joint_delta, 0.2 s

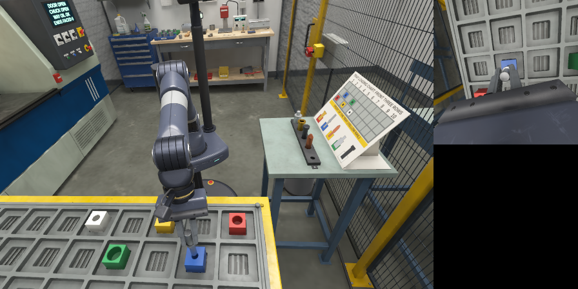R joints 19 41 51 0 68 1, 656 -204 185, 32 -10 -94, -34 -94 -1, 17. Torso joints 472. Base. Camera 945 -230 678, -73 31 -61, 44 89 -8

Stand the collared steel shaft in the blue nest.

R499499523499476501483 B500500500
